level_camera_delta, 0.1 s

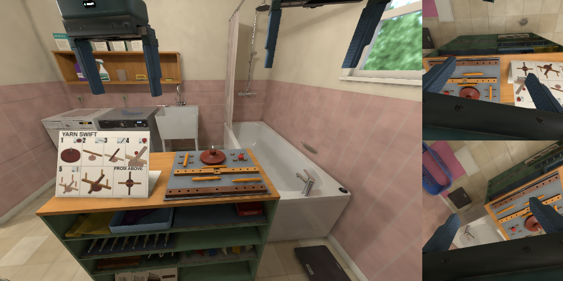R 158 -14 263, 0 100 0, -98 0 19, 110. L -154 30 269, 0 100 0, -98 0 19, 110. Base. Head 11 27. Camera 521, 0 45 89, 100 0 0

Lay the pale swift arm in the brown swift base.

R500500500 L500499500 B502501503
